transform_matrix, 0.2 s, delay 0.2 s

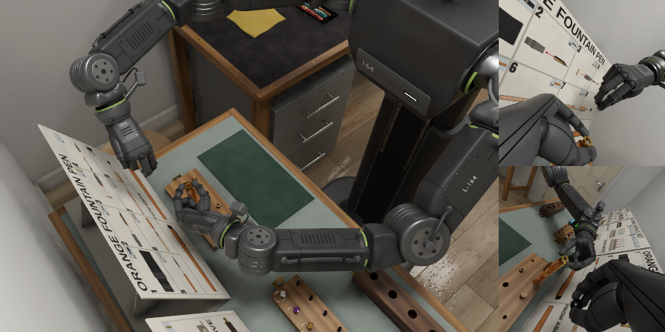R 624 -187 194, 0 0 -100, 6 100 0, 8, tips 12 30 103, 19 51 105, 5 50 104, -8 36 47, -18 35 43. L 581 -106 168, -42 -90 -9, -90 40 17, 7, tips 12 -24 104, 13 -50 105, 5 -37 59, -9 -34 53, -18 -33 48. Base. Camera 791 344 917, -37 -45 -81, -78 63 0
right matrix: -0.998 0.065 -0.001 0.624 0.065 0.998 -0.003 -0.187 0.001 -0.003 -1.000 0.194; gripper: 0.008; thumb: 0.012 0.030 0.103; index: 0.019 0.051 0.105; middle: 0.005 0.050 0.104; ring: -0.008 0.036 0.047; little: -0.018 0.035 0.043
left matrix: 0.113 -0.900 -0.421 0.581 -0.150 0.403 -0.903 -0.106 0.982 0.165 -0.089 0.168; gripper: 0.007; thumb: 0.012 -0.024 0.104; index: 0.013 -0.050 0.105; middle: 0.005 -0.037 0.059; ring: -0.009 -0.034 0.053; little: -0.018 -0.033 0.048
base: 0.000 0.000 0.000

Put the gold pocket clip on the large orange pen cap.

right gripper: 0.000; thumb: 0.012 0.038 0.100; index: 0.019 0.046 0.104; middle: 0.005 0.045 0.102; little: -0.018 0.034 0.044
left matrix: 0.113 -0.900 -0.420 0.582 -0.150 0.403 -0.903 -0.106 0.982 0.165 -0.089 0.165; gripper: 0.003; thumb: 0.011 -0.027 0.104; index: 0.014 -0.048 0.104; middle: 0.005 -0.037 0.060; ring: -0.009 -0.034 0.052; little: -0.017 -0.033 0.048
